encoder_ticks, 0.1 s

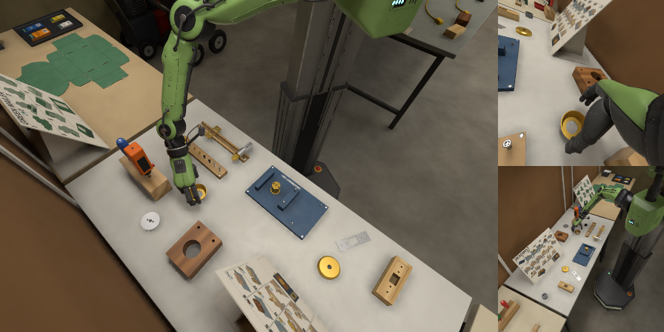R joints -51 60 64 23 75, 163 -581 52, 3 12 -99, 97 -24 0, 85, tips 15 -3 124, 24 97 125, 6 97 126, -10 40 66. Torso joints 916. Base. Camera 597 -556 806, -51 19 -84, 34 94 1
1471,2730,2776,2311,2903,85,15,-3,124,24,97,125,6,97,126,-10,40,66,916,0,0,2048

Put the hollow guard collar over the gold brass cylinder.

1469,2728,2775,2307,2901,85,15,-3,124,24,97,125,6,96,125,-10,40,66,916,0,0,2048
